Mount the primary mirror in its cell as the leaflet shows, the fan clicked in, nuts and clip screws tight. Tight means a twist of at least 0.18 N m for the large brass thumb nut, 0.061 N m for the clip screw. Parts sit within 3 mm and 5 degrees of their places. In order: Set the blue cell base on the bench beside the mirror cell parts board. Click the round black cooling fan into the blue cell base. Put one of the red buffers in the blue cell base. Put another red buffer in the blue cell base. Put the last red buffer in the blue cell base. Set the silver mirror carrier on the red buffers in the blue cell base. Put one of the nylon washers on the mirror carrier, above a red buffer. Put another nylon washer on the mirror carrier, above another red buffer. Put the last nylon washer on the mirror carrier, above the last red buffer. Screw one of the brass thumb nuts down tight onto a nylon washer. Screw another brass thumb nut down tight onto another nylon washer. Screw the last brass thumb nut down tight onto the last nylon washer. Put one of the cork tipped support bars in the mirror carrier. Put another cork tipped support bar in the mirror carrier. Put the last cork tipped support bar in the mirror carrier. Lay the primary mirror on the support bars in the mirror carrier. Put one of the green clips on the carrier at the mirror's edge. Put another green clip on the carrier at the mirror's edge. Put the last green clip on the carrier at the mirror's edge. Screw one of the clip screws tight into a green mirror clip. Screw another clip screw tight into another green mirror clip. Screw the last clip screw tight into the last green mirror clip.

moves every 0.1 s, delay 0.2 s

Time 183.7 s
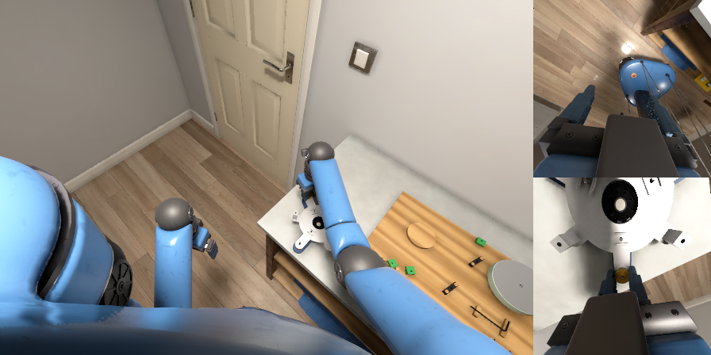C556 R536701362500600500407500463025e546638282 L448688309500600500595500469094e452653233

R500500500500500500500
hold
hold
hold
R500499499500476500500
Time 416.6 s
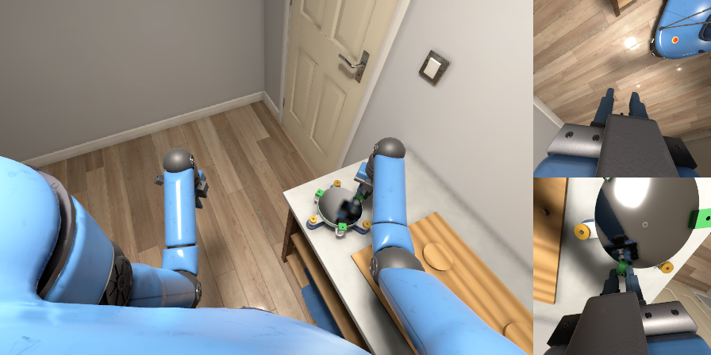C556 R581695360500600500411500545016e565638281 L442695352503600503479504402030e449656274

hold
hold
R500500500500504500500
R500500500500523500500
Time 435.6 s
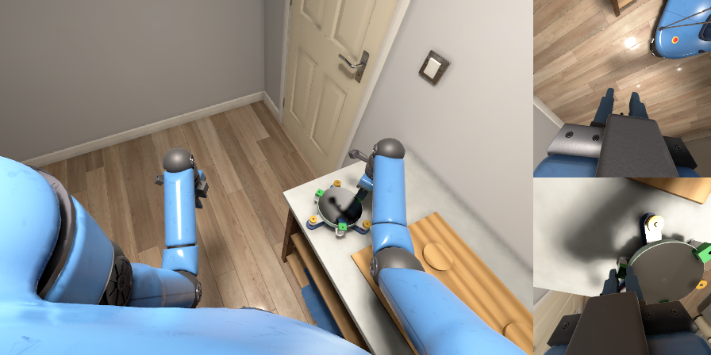C556 R581696360500600500444500417016e565638281 L442695353503600503479504402030e449656274

R500500500500446500500
R500499500500446500500
R500499500500446500500
R500500500500446500500
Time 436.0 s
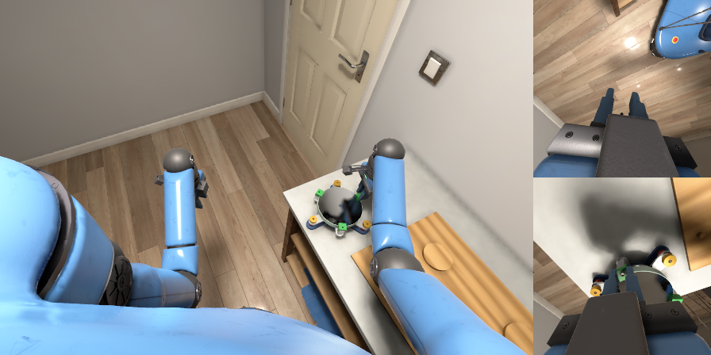C556 R581696360500600500523500403016e565639281 L442695352503600503479504402030e449656274

R500500500500446500500
R500499500500446500500
R500499500500445500500
R500500500500445500500
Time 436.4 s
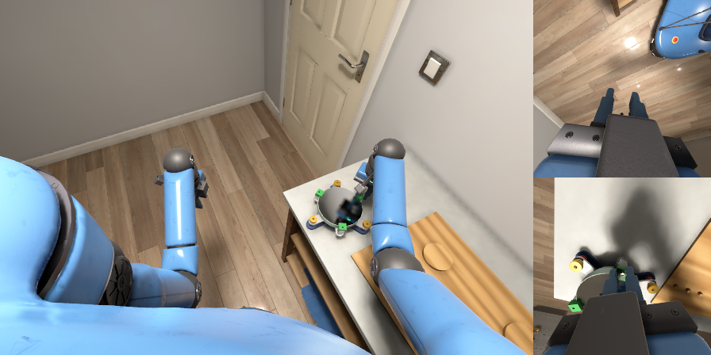C556 R581696360500600500588500452016e565639281 L442695352503600503479504402030e449656274

R500500499500446499500
R500499499500446499500
R500499500500446500500
R500500500500446500500
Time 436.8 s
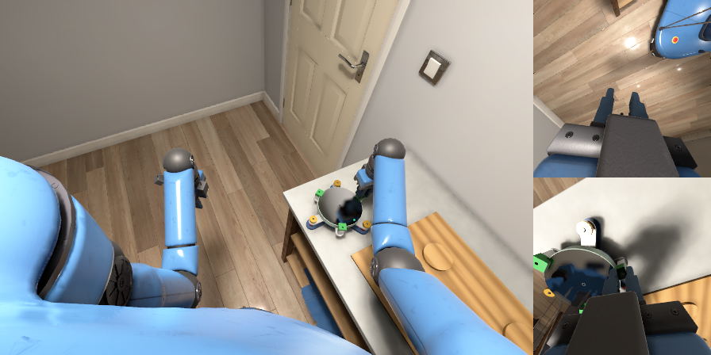C556 R581696359500600500591500542016e565639281 L442695352503600503479504402030e449656274

R500500500500446500500
R500500500500446500500
R500499500500446500500
R500500499500446500500
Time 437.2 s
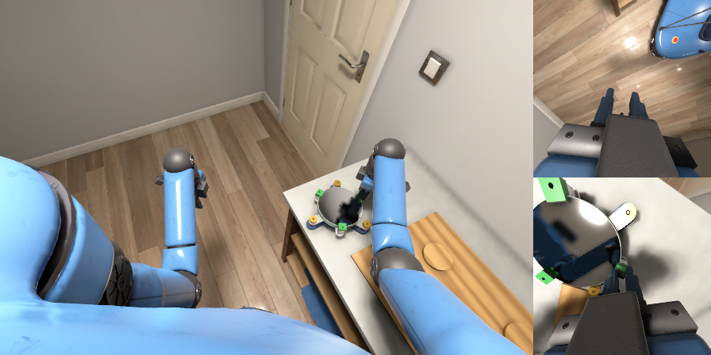C556 R581696360500600500530500595016e565638281 L442695352503600503479504402030e449656274

R500500499500446500500
R500500500500445500500
R500500500500445500500
R500501500500450500484
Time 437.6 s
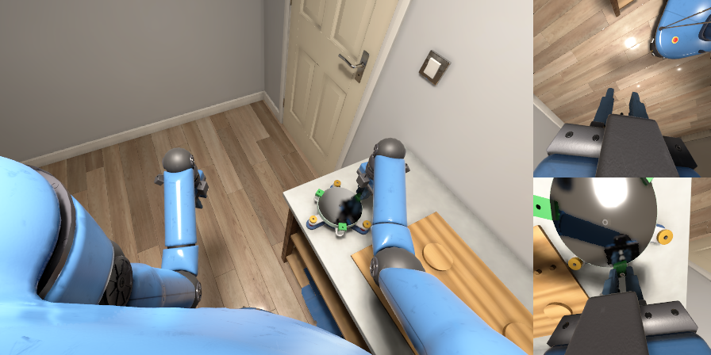C556 R581696359500600500450500586016e565638282 L442695352503600503479504402030e449656274

R500501500500469500500
hold
hold
R500499499501500500500
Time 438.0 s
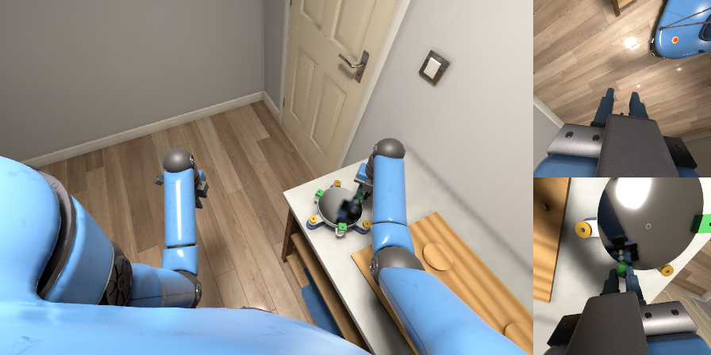C556 R581696360500600499410500544015e565638282 L442695352503600503479504402030e449656274

hold
R500499499500504500500
R499499499500524500500
R499499500500545500500
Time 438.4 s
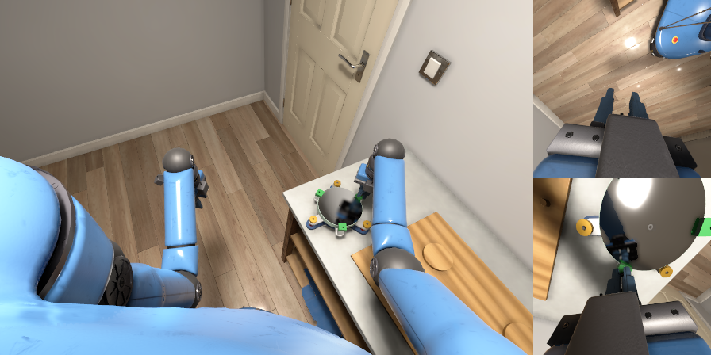C556 R581696359500600500410500544007e565639281 L442695352503600503479504402030e449656273

R499499500500554500500
R499499500500555500500
R499499500500555501500
R499499500500556501500
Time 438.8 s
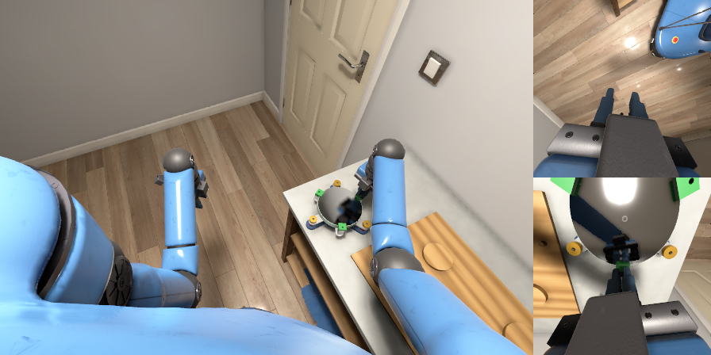C556 R581696360500600500448500585007e564639281 L442695353503600503479504402030e449656274

R499499500500556500500
R499499500500556500500
R499499500500556501500
R499499500500556501500
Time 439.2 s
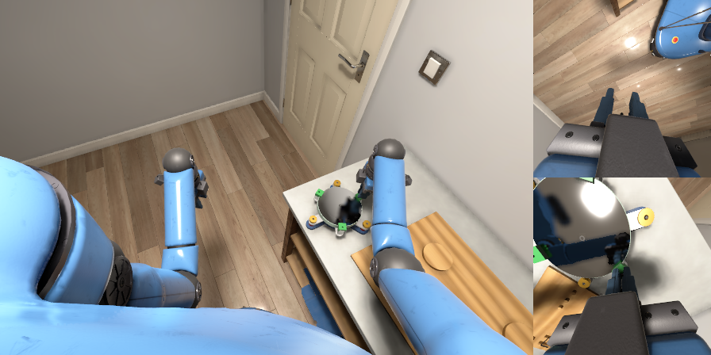C556 R581696359500600500530500595007e565639281 L442695353503600503479504402030e449656274

R499499500500555500500
R499499501500555500500
R500499501500556500500
R500499501501556500500
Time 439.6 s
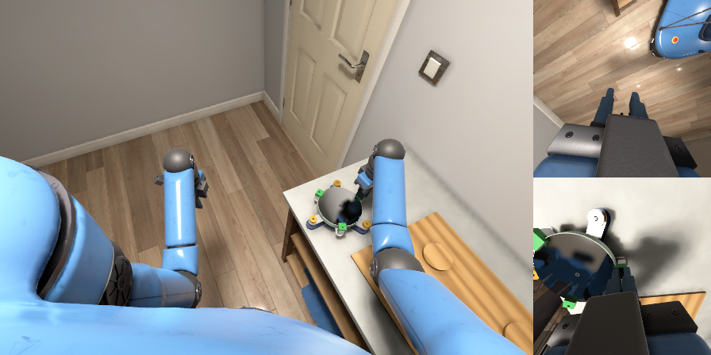C556 R581696359500600500592500540007e565639281 L442695353503600503479504402030e449656274

R500499501501556500500
R500499501501556500500
R500499501500556500500
R500499501500556500500
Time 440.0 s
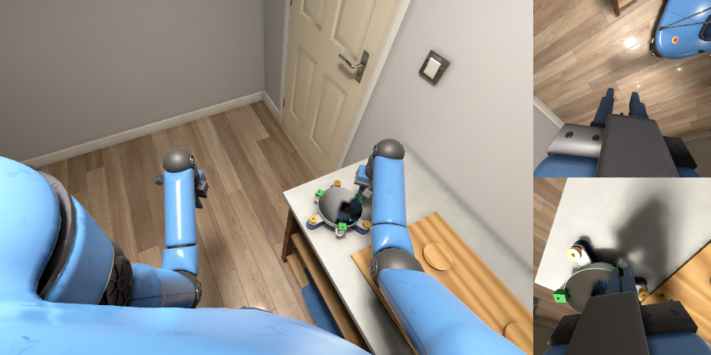C556 R581696359500600500585500448007e565639281 L442695353503600503479504402030e449656274

R500499500501556500500
R499499500501552500500
R499499500500532500500
R499499500500511500500
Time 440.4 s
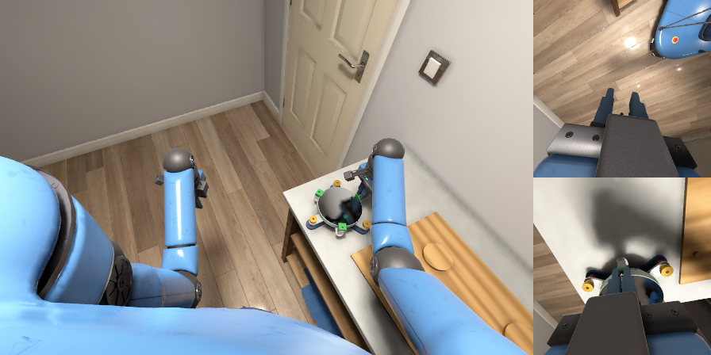C556 R581696359501600500527500404007e564638281 L442695352503600503479504402030e449656274

hold
hold
R499499500500512501500
R499499500500523501500
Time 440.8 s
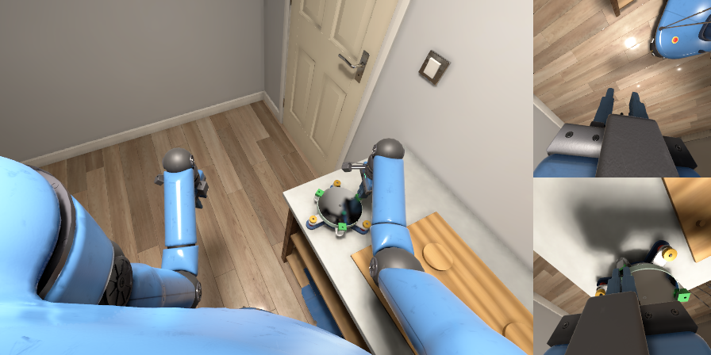C556 R581696359501600500499500400006e564638281 L442695352503600503479504402030e449656274

R499499500501527500500
R499500500501526500500
R500500500500516500500
R500500500500506500500
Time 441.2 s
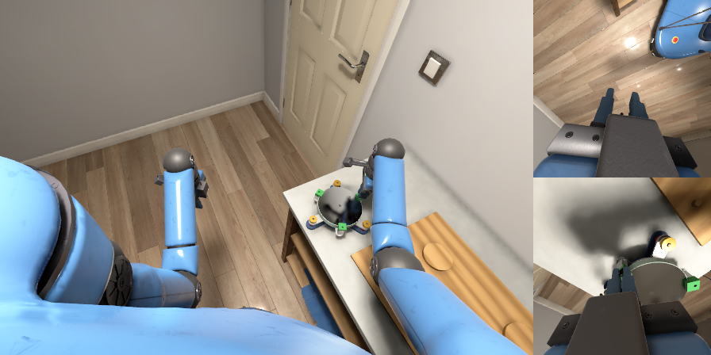C556 R581696359500600500467500406007e564639281 L442695352503600503479504402030e449656274

hold
hold
R500500500500520500500
R500500500500541500500
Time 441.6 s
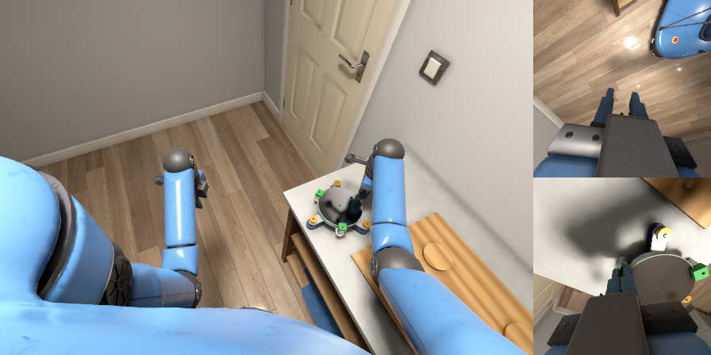C556 R581696360500600500458500409007e565638281 L442695353503600503479504402030e449656274

R500500500500547500500
R500500500500548500500
R500500500500548500500
R500500500500545500500
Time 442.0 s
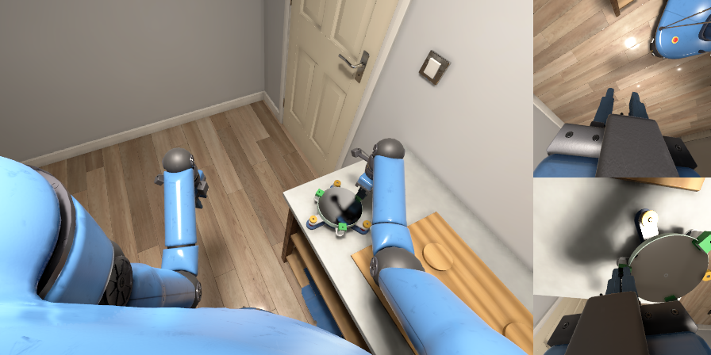C556 R581696360500600500420500439006e565638282 L442695353503600503479504402030e449656274

R500500499500528500500
R500500499500510500500
hold
hold
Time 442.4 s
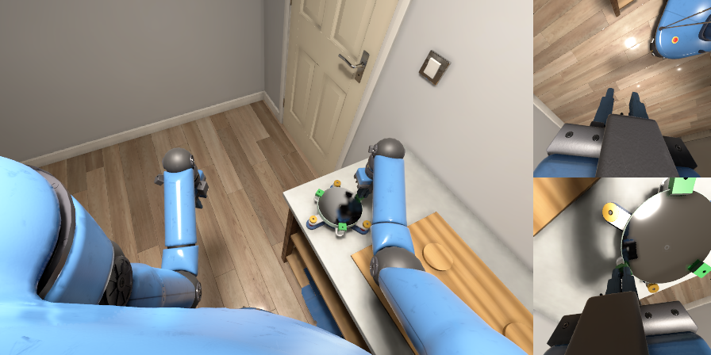C556 R581696360500600500400500495007e565638282 L442695352503600503479504402030e449656274

R500500499500500500514
R500500499500500500510
hold
hold
R500499500
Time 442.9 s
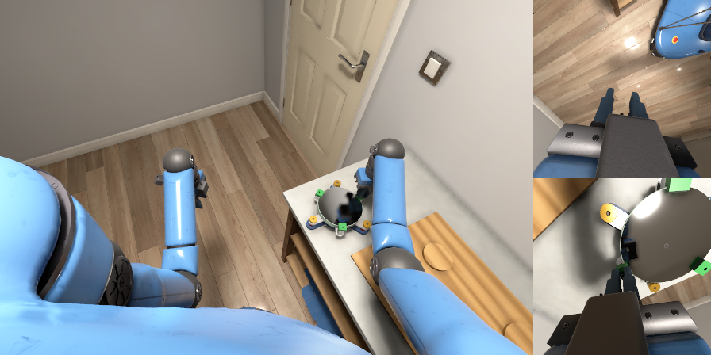C556 R581696359500600500400500496017e565638281 L442695352503600503479504402030e449656274

hold
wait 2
R501493497
R503487491
R510488476500498500500
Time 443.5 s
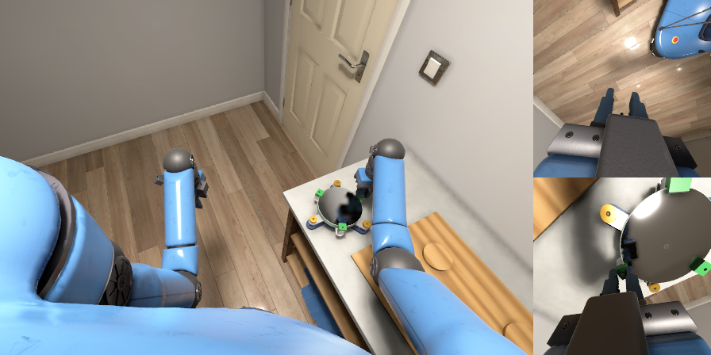C556 R581696359500600500400500496017e565639281 L442695352503600503479504402030e449656274

R516493462500495500503
R518496453500492500500
R519497451499488500500
R520499450499485500500
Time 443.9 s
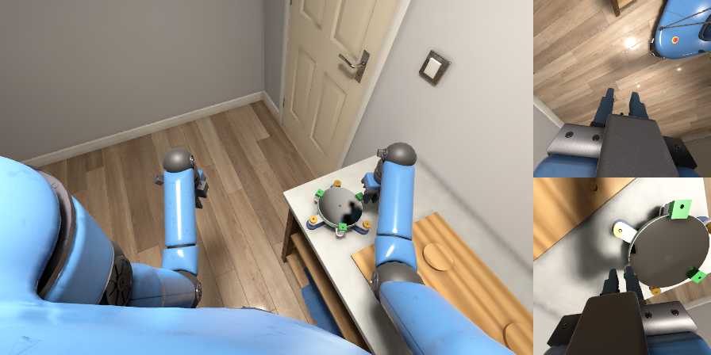C556 R586691347500600500400500491017e565646268 L442695352503600503479504402030e449656273

R520500450499483500500
R520500450499482500500
R520500451499481500500
R520500451499481500500
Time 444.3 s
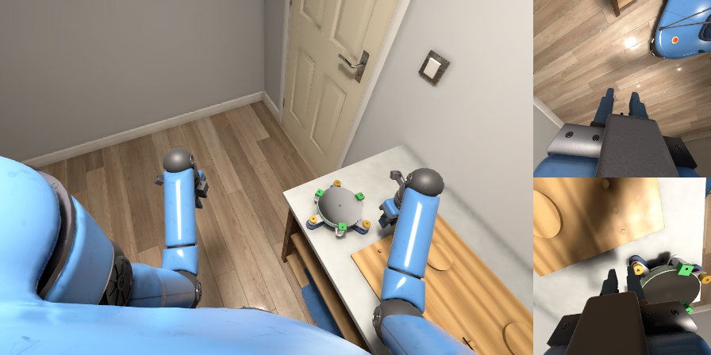C556 R594691328500600500404500472020e565652256 L442695353503600503479504402030e449656274

R520501450500481500500
R520501450500481499500
R520501450499481499500
R520502451499481500500
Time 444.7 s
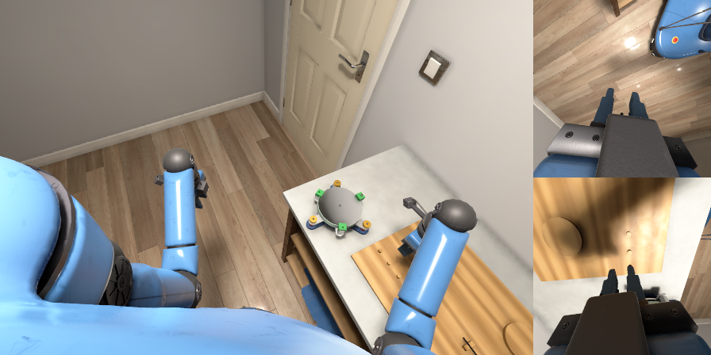C556 R603691307500600501416500446020e562656242 L442695352503600503479504402030e449656274

R519503451499481500500
R519504451499481500500
R520504451499481499500
R521504451499481499500
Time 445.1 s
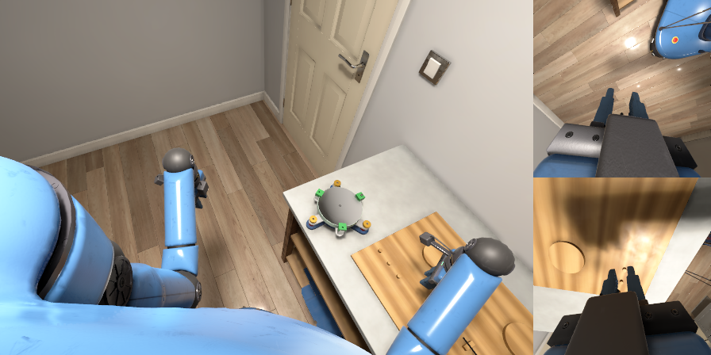C556 R611691285500600501435500424020e558657231 L442695353503600503479504402030e449656274

R520505450499481500500
R520506450499480500500
R520507451499481499500
R520509451499482499500
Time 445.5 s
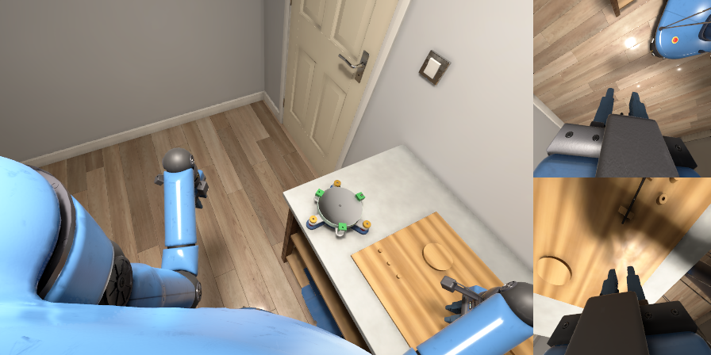C556 R621693261500600501463500407020e552657227 L442695353503600503479504402030e449656274

R520510451499482500500
R519512454499485500500
R518514457499489499500
R514514466499492499500
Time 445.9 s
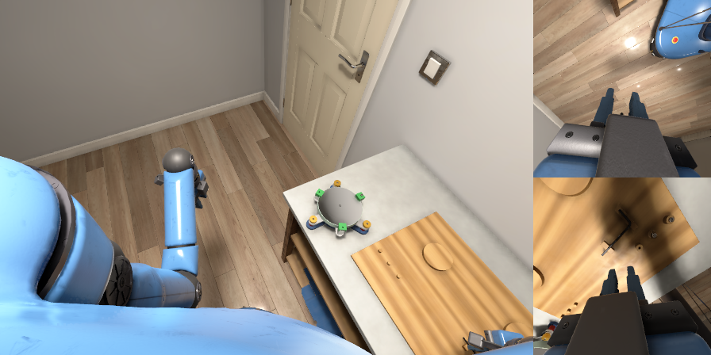C556 R629697240500600501489501401020e553657227 L442695353503600503479504402030e449656274

R509512477499495500500
R505507488
hold
hold
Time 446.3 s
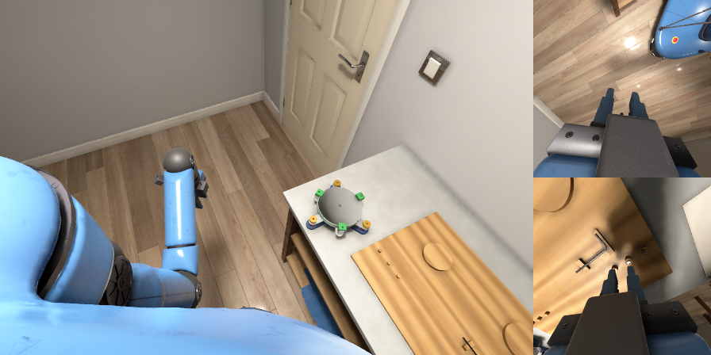C556 R634703227500600501499501400020e556657227 L442695353503600503479504402030e449656274

R500500500
hold
hold
hold
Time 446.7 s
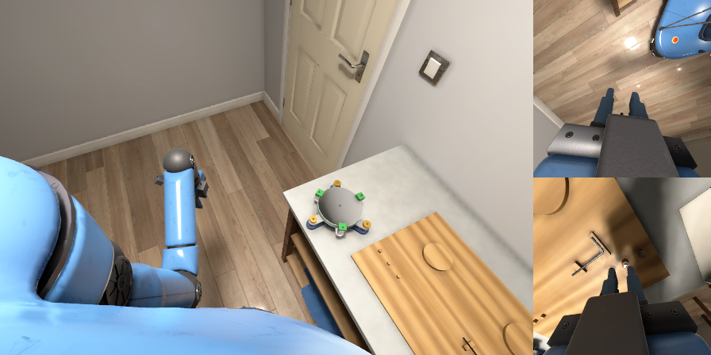C556 R635703227500600500499500400020e556657227 L442695353503600503479504402030e449656274

R500501500500486500500
R500502499500473500500
R500502498500469500500
R501502498500469500500
R501502499500469500500
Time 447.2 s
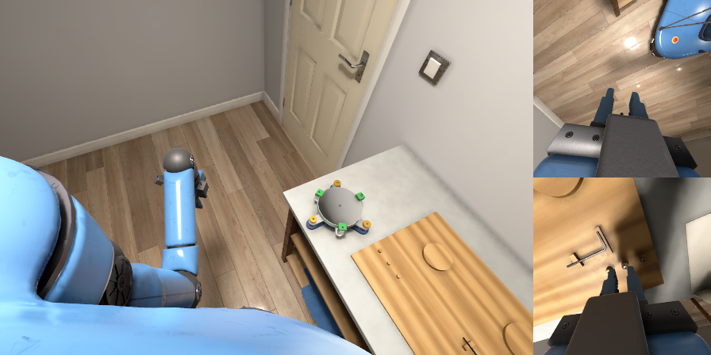C556 R635704226500600500525500403020e556657227 L442695353503600503479504402030e449656274

R500502499500468500500
R500503499500469500500
R500503498500469500500
R501502498500469499500
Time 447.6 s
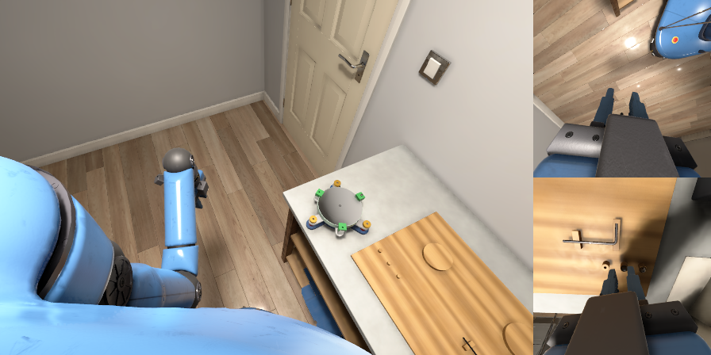C556 R635705226500600500568500426020e556657227 L442695353503600503479504402030e449656274

R501502499500469499500
R500502499500468500500
R500502498500471500500
R500505499500482500500
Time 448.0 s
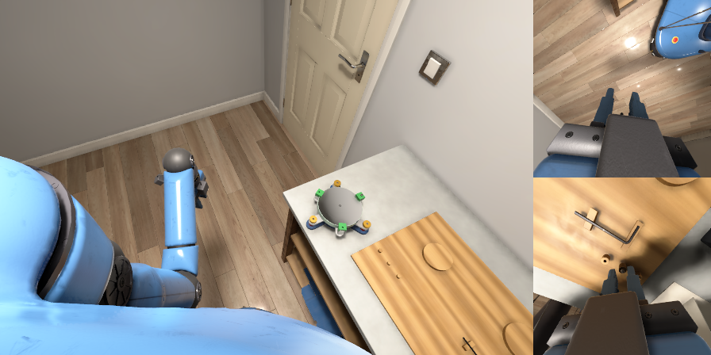C556 R635706225500600501596500472020e556657227 L442695353503600503479504402030e449656274

R500508500
R500507500
R500505500500500500480
R500503500
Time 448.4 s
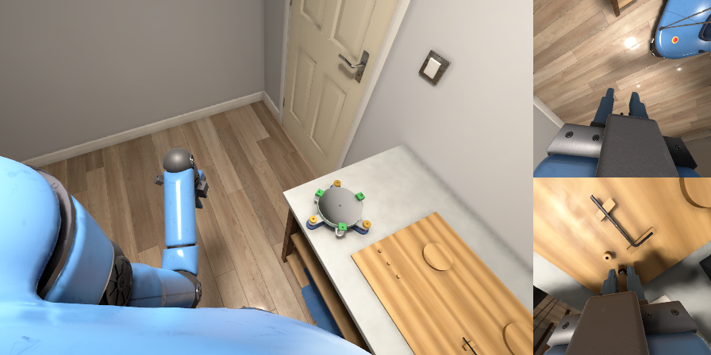C556 R635709225500600501599500488020e556657227 L442695353503600503479504402030e449656274

hold
hold
hold
hold
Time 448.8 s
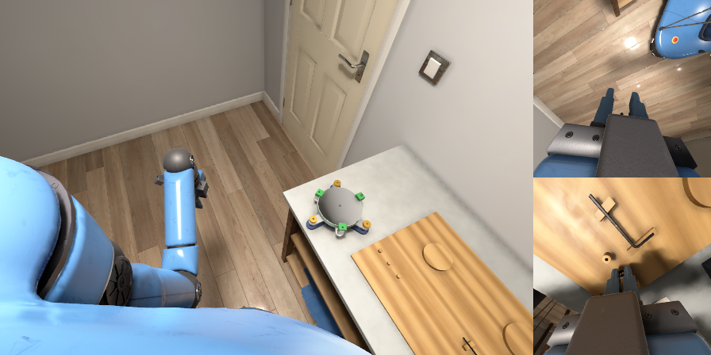C556 R635710225500600501599500488006e556657227 L442695353503600503479504402030e449656274

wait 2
R500490500
R499480502
R498476512
R495476525
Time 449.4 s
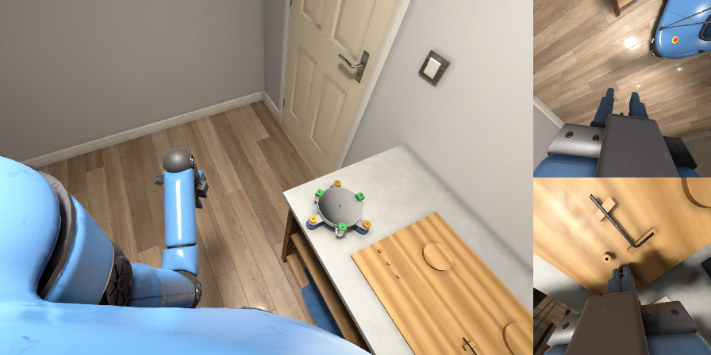C556 R635707225500600501599500488006e556657227 L442695353503600503479504402030e449656274

R489478537500498500500
R483482545500496500500
R479485548500495501500
R475488548501494501500
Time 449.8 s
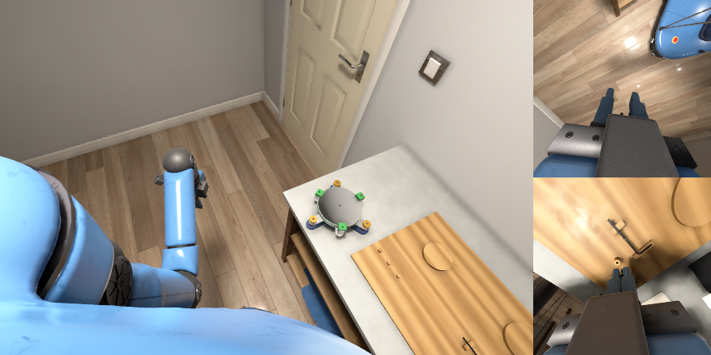C556 R632697238501600500599499490006e554657227 L442695353503600503479504402030e449656274

R473491547501494500500
R473492547502494499500
R472493547502493499500
R471495546502493499500
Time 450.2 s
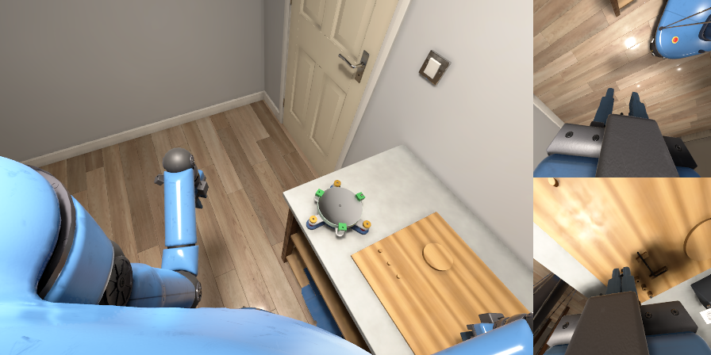C556 R621692259501600500600499498006e551657226 L442695352503600503479504402030e449656274

R470496546502493500500
R469497546502493500500
R467497546502493500500
R467498544502493501500
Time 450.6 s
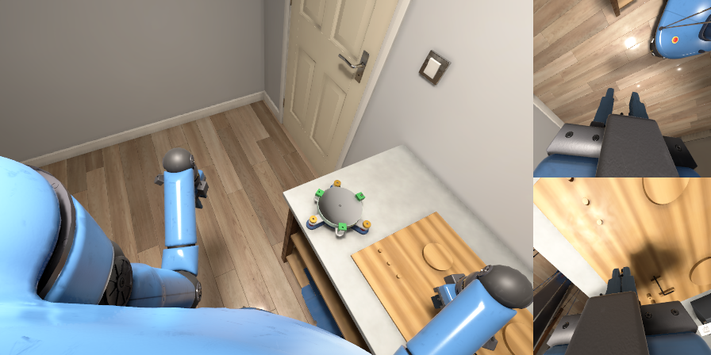C556 R610690277503600502600497508006e552657226 L442695353503600503479504402030e449656274

R467498544502493501500
R466499544502493501500
R465499543501494501500
R464500542500494502500
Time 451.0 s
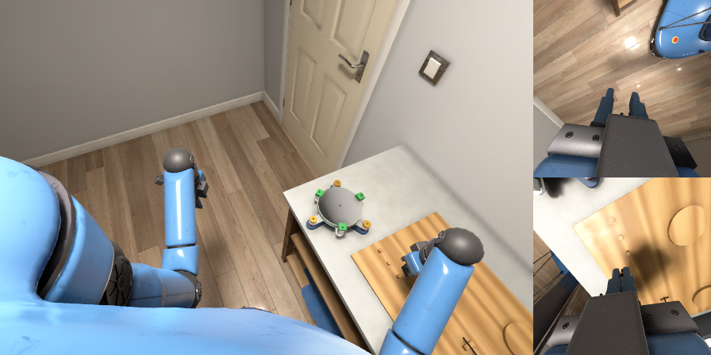C556 R594688299503600504598496519006e556657232 L442695353503600503479504402030e449656274

R462500541499493502500
R461501539498493501500
R460501536498494501500
R461501532498495502500
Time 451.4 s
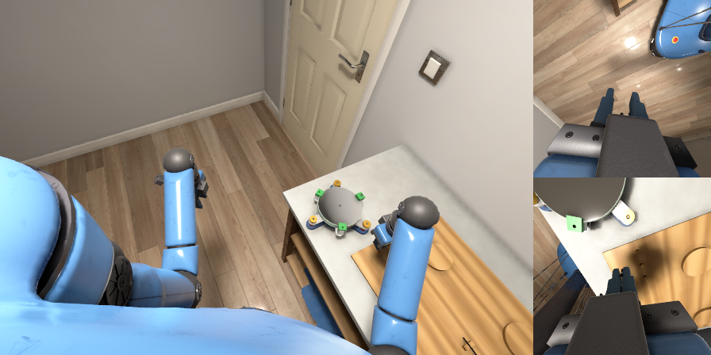C556 R577688317501600503596498529006e557656244 L442695353503600503479504402030e449656274

R467502524499497501500
R476502515
R487501507
hold
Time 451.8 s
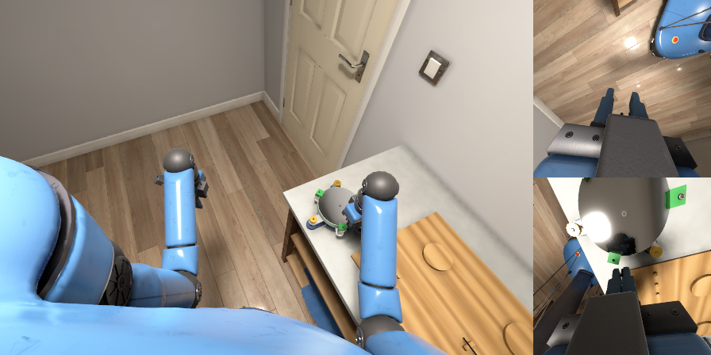C556 R563689328501600500594500535006e556654252 L442695352503600503479504402030e449656273

hold
hold
R500500500500499500500
hold
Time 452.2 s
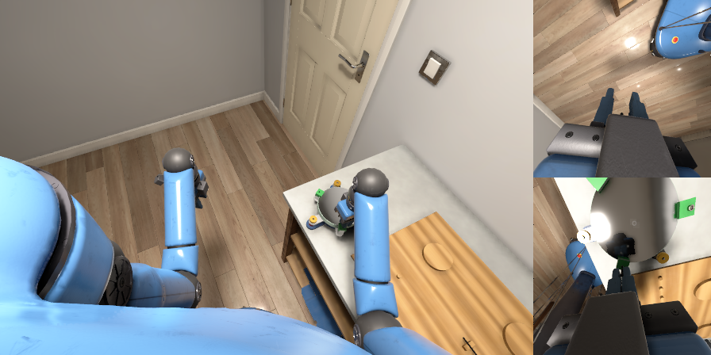C556 R560689330500600500594500535006e555653253 L442695353503600503479504402030e449656274

hold
hold
R500503499
R500506500
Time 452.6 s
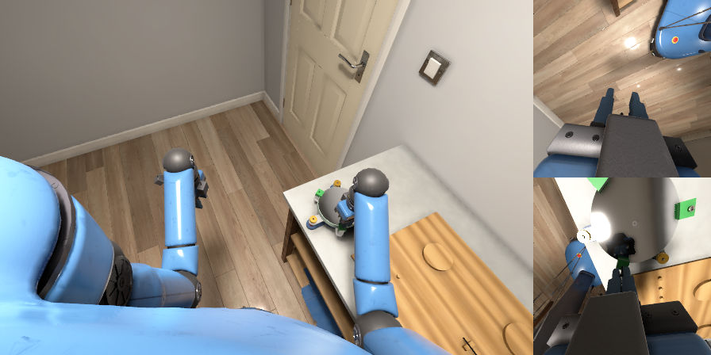C556 R560689330500600500593500536006e555653253 L442695352503600503479504402030e449656274

R500506500
R500505500
R500505500
R500505500
